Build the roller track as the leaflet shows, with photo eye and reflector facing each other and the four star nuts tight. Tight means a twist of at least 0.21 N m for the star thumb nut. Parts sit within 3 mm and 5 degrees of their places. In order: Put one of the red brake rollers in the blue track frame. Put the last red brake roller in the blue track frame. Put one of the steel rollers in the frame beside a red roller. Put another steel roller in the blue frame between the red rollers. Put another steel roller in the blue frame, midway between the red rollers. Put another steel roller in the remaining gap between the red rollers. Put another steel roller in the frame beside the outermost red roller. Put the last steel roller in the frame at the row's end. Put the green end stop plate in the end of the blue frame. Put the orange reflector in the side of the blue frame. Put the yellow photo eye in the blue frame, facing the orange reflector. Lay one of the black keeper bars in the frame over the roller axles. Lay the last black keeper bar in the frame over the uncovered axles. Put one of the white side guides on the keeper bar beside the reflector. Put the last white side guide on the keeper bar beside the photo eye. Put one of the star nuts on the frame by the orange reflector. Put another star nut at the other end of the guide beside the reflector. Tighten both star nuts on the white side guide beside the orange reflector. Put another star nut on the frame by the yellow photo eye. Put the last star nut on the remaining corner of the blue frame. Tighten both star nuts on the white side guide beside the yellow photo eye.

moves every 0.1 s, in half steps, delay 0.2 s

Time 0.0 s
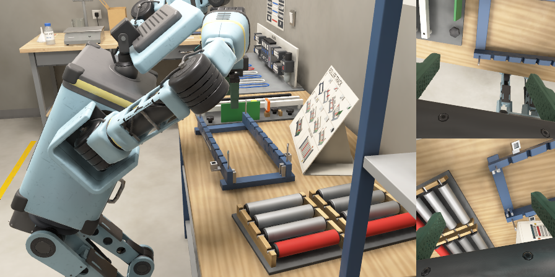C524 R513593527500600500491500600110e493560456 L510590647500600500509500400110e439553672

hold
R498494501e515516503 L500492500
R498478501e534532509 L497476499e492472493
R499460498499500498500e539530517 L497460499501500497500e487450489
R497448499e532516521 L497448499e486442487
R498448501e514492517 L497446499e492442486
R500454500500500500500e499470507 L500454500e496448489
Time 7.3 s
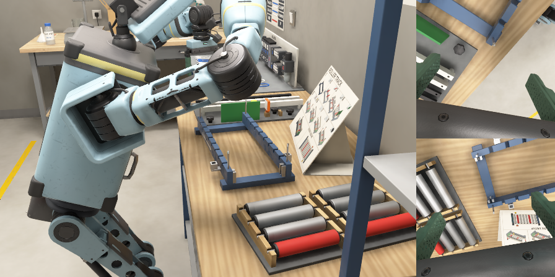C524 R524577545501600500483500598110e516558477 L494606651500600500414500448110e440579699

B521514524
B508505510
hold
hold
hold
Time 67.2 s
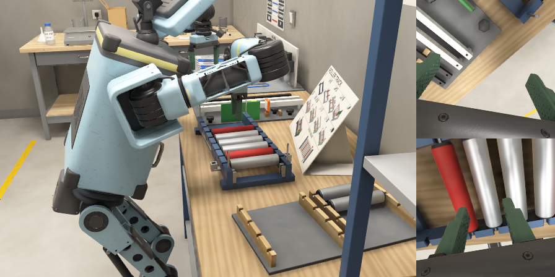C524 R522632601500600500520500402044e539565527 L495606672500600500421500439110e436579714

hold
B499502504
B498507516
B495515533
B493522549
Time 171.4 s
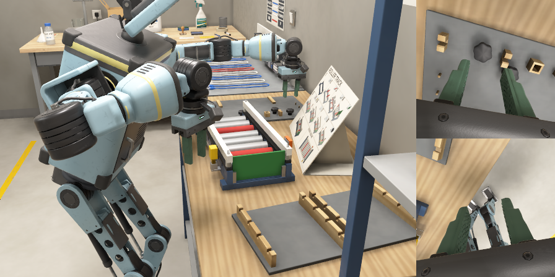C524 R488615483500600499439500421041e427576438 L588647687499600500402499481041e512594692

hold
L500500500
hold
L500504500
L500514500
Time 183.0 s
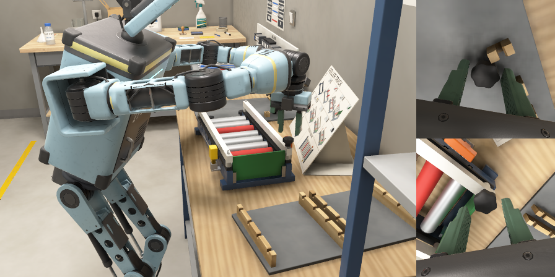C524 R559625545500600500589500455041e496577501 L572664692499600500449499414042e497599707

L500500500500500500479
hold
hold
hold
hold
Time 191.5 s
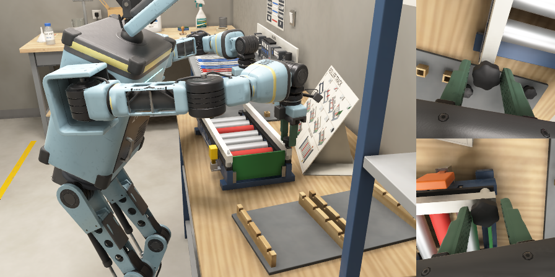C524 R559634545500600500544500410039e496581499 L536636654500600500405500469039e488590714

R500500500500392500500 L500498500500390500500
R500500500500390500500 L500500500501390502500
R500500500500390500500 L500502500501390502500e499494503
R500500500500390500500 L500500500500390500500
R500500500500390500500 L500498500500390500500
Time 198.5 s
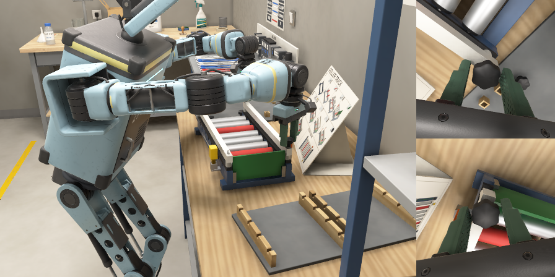C524 R559634545500600500436500423039e496579500 L536636654500600500433500574039e488590714

R500500500500390500500 L500500500500390500500
R500500500500390500500 L500500500500390500500
R500502500500390500500 L500500500500390500500e500494500
R500502500500390500500 L500500500500390500500
R500500500500392500500 L500500500500390500500
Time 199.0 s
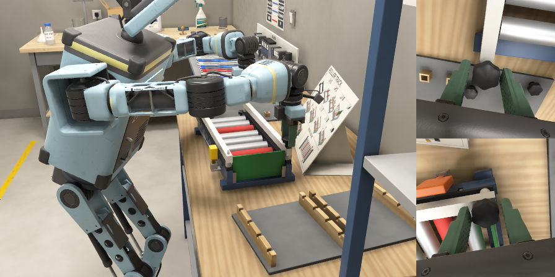C524 R559634545500600500535500406039e496581500 L536636654500600500402500479039e488591714

R500500500500392500500 L500500500500390500500
R500500500500390500500 L500500500500390500500
R500500500500390500500 L500500500500392500500
R500500500500390500500 L500500500500392500500e500494500
R500500500500390500500 L500500500500390500500
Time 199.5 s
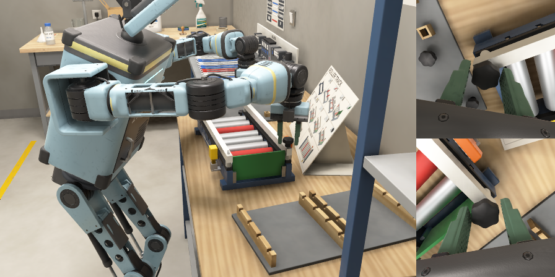C524 R559634545501600500598499482039e496582499 L536636655500600500469500405039e488591714

R500500500500390500500 L500500500500390500500
R500500500498390501500 L500502500498390501500
R500500500498390501500 L500500500500390500500
R499500503500390500500 L500500500500390500500
R500500500500390500500 L500500500500390500500
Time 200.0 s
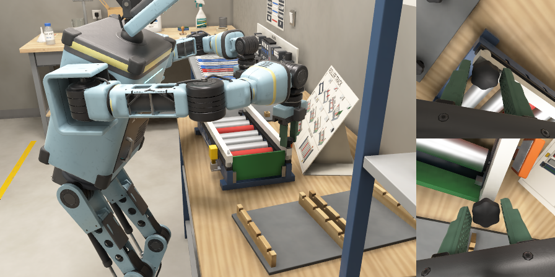C524 R559634545501600500565500576039e496583499 L536636654500600500566500425039e488590714

R499500498500396500500 L500500500500394500500e500494500
R500500500500418500500 L500500500500416500500
R500500500500444500500 L500498500500444500500
R500500500498472501500 L500500500500472500500
hold
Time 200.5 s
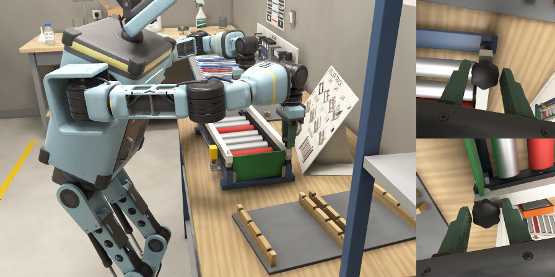C524 R559634545501600500475500597039e496583499 L536636654500600500599500512039e488590714

R500500500500498500500
R500500500500500500482 L500500500500500500482
hold
hold
hold
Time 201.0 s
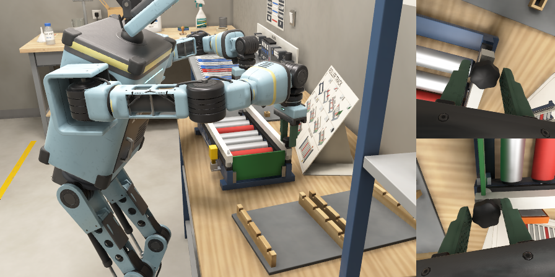C524 R559634545500600500463500593039e496583499 L536636654500600500597500524037e488590714

hold
hold
R502500499500546500500 L501500502500548500500
R502500499500592500500 L501500502500594500500
R502500499500608500500 L501500502500608500500
R502500499500610500500 L503500501500610500500
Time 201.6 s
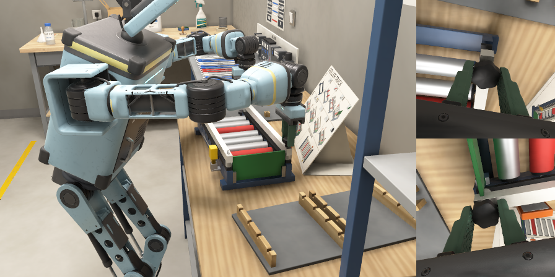C524 R559634545500600500486500599031e496583499 L536636654499600500600501500031e488590714

R502500499500612500500e499490498 L503500501500612500500e500494500
R502500499500610500500 L503500501500612500500
R502500499500610500500 L503500501500612500500
R502500499500610500500 L503500501500612500500
R501500497499610498500 L503500501500610500500
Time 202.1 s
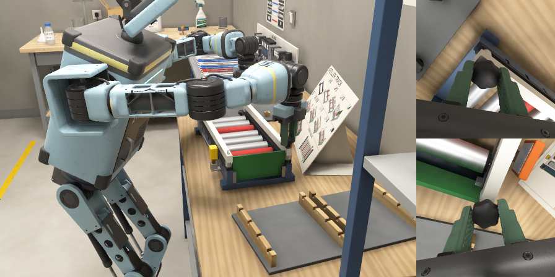C524 R559634545500600500578500562031e496582500 L536636654500600500551501414031e488590714

R501500497499610498500 L502500499498610501500
R501500497500610500500 L502500499498612501500
R501500497500610500500 L502500499500612500500e500496500
R499500498500610500500 L502500499500612500500
R499500498500610500500 L502500499498610501500
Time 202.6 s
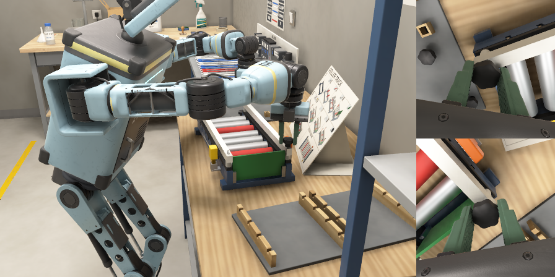C524 R559634545500600500593500464031e496582499 L536636655499600501451500413031e488591714

R499500498500610500500 L502500499498610501500
R499500498500610500500 L502500499498610501500
R499500498500610500500 L502500499498610501500
R499500498500610500500 L502500499498610501500e500494500
R499500498500610500500 L502500499500610500500
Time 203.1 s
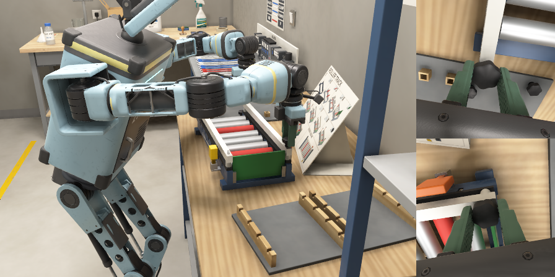C524 R559634545500600500515500401031e496581499 L536636655500600500400500498031e488591714

R499500498500610500500 L502500499500610500500
R499500498500610500500 L502500499500612500500
R500500500500608500500e498486501 L500500500500612500500
R500500500500608500500 L500500500500610500500
R500500500500610500500 L500500500500610500500
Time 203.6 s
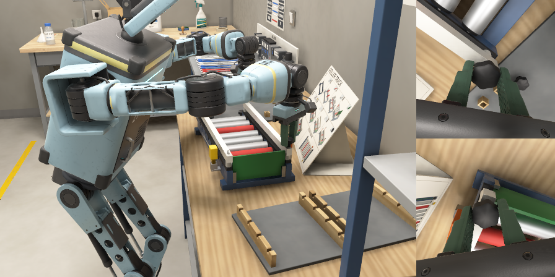C524 R559634545500600500422500437031e496580499 L536636655500600500449500586031e488591714

R500500500500610500500 L500500500500610500500e500496500
R500500500500606500500 L500500500500606500500
R500500500500584500500 L500500500500582500500
R500500500500556500510 L500500500500556500510
R500500500500528500508 L500500500500530500508
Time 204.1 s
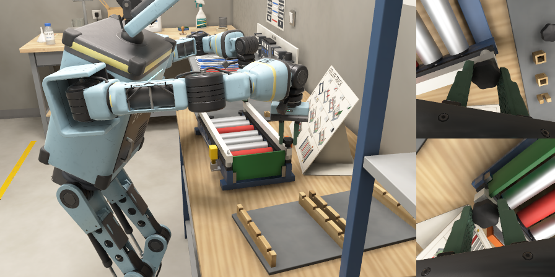C524 R559634545500600500405500532031e496578500 L536636654500600500545500589031e488591714

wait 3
R500500500500500500500
hold
hold
R500500500500454500500 L500500500500454500500
R500500500500408500500 L500500500500406500500
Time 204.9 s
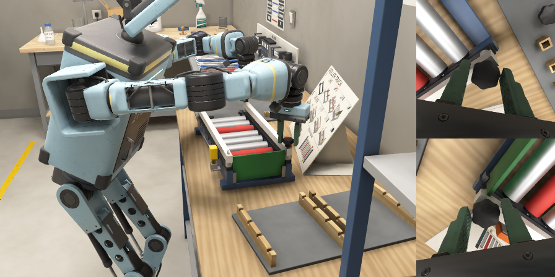C524 R559634545500600500413500549039e496577500 L536636655500600500561500579039e488591714

R500500500500392500500 L500500500500390500500
R500500500500390500500 L500500500500390500500e500494500
R500500500500390500500 L500500500500390500500
R500500500500390500500 L500500500500390500500
R500502500500390500500 L500500500500390500500
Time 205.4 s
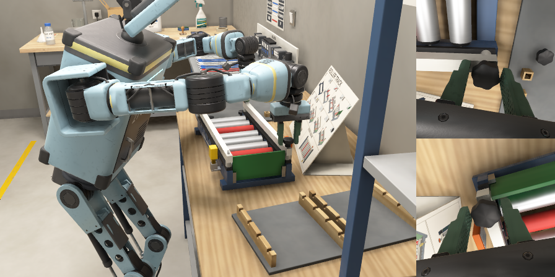C524 R559634545500600500403500475039e496579500 L536636654500600500489500599039e488591714

R500500500500390500500 L500500500500390500500
R500500500500390500500 L500500500500392500500
R500500500500390500500 L500500500500392500500e500494500
R500500500500390500500 L500500500500390500500
R500500500500390500500 L500500500500390500500
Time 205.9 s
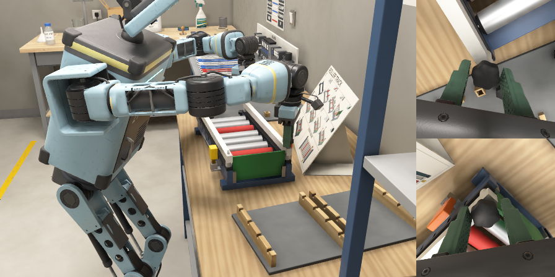C524 R559634545500600500473500404039e496580499 L536636655500600500409500541039e488591714

R500500500500390500500 L500500500500390500500
R500500500500392500500 L500500500500390500500
R500500500500392500500 L500500500500390500500
R500500500500390500500 L500500500500390500500
R500500500500390500500 L500500500500390500500e500494500
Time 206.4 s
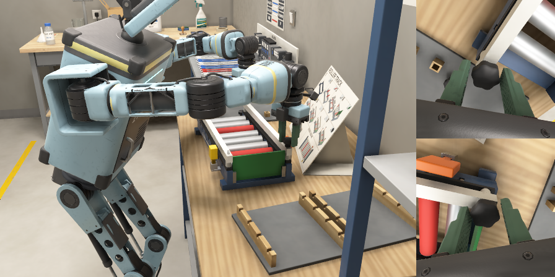C524 R559634545500600500569500428039e496581499 L536636655500600500419500441039e488591714

R500500500500390500500 L500500500498390501500
R500500500500390500500 L500500500500390500500
R500502500500390500500 L500502500500390500500
R500500500500390500500 L502500499500390500500
R500500500500390500500 L500498500500390500500
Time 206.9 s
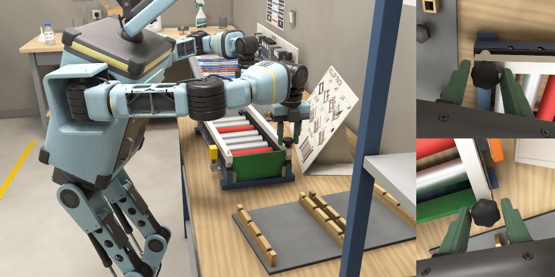C524 R559634545500600500597500524039e496582499 L536636655500600500510500401039e488590714

R500500500500390500500 L500500500500390500500
R500500500500390500500 L500500500500390500500e500494500
R500500500500392500500 L500500500500390500500
R500500500498396501500 L500500500500396500500
R500500500498416501500 L500500500500418500500
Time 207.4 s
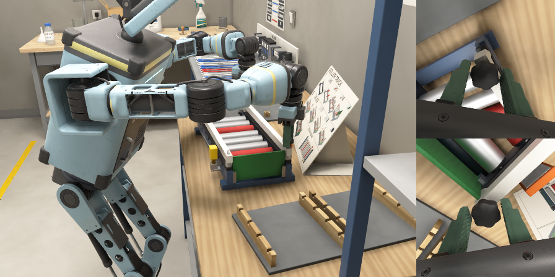C524 R559634545501600500528500596039e496583499 L536636654499600500591501459039e488590714

R501500502500444500500 L500500500500444500500
R500500500500472500500 L500500500500472500500
L500500500500492500500
hold
R500500500500500500482 L500500500500500500482
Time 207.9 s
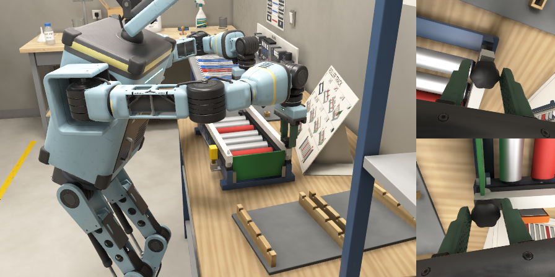C524 R559634545500600500463500593039e496584499 L536636654499600500597501524039e488591714

hold
hold
hold
hold
hold
